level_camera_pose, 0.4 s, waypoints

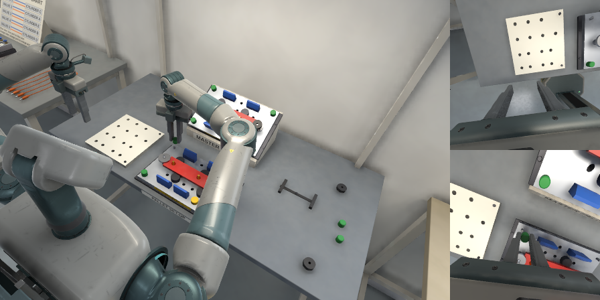R -132 777 823, 0 100 -1, 95 0 -30, 23. L -486 682 818, 0 100 0, 86 0 -52, 66. Base. Camera 867, 7 71 71, 100 -9 0
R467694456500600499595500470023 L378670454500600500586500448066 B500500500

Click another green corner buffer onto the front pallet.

R465700457500600500596500472000 L379670454
